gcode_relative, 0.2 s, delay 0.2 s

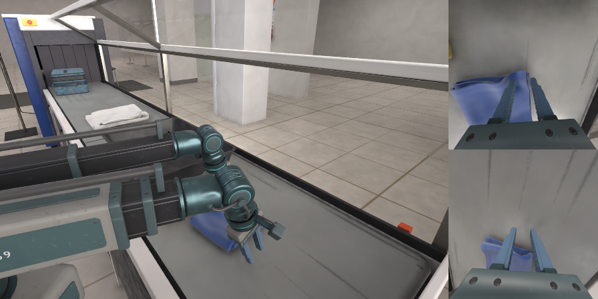R 320 -618 39, 26 -20 -94, -77 55 -33, 30. L 530 -518 33, 19 -15 -97, 78 -57 25, 32. Camera -139 -611 529, 90 13 -42, 13 -99 -1

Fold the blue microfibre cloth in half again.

T2 G91 G1 X3.8 Y-1.6 Z-0.2 A-2.3 B5.8 C-0.9 S32.3
